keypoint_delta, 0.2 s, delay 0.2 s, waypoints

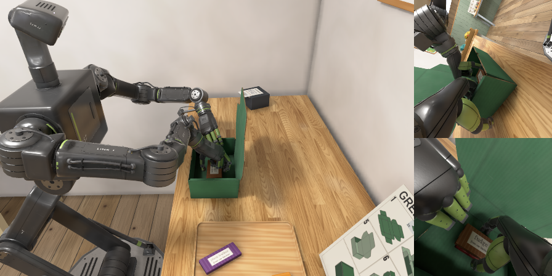R -4 710 877, 0 100 0, 100 0 -3, 65, tips 15 7 125, 24 86 126, 7 87 125, -10 40 64, -21 39 57. L 0 696 1003, 43 89 -16, 11 13 99, 50, tips 15 -15 125, 21 -79 125, 4 -79 126, -13 -80 122, -27 -81 110. Base. Camera 1543, -2 55 84, 100 5 0

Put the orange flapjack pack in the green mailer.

R500468498496501500505500500t500500500i500499500m500501500r500500501l500500503 L500500499500499497501501506t500500500i500500500m500500500r500500500l500500500 B500500500
